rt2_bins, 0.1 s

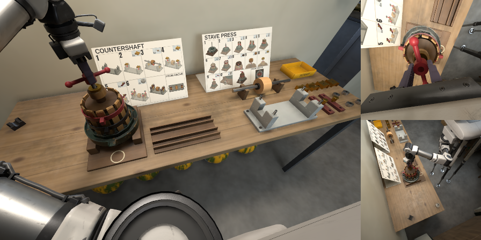R 724 147 1140, 1 0 -100, -90 -43 -1, 34. Base. Camera 245 -21 1418, 63 -17 -76, -26 -96 0

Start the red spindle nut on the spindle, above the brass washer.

0 128 128 125 128 128 127 255 128 128 128
